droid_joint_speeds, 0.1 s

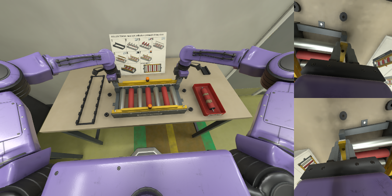R joints 119 37 46 86 -41 -80 -33, 569 -247 100, 0 0 -100, -100 -1 0, 20. L joints 115 29 52 85 -42 -81 -23, 566 172 100, 0 0 -100, 100 1 0, 20. Torso joints 760. Base. Head -4 57. Camera 120 -5 612, 54 -3 -84, -6 -100 0

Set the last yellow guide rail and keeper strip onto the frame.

[-0.07, -0.02, -0.01, -0.04, -0.04, 0.06, -0.03, 1.00, -0.06, -0.01, -0.02, -0.02, -0.05, 0.06, -0.02, 1.00, -0.001, 0.000, 0.000, 0.00, 0.00, 0.00]
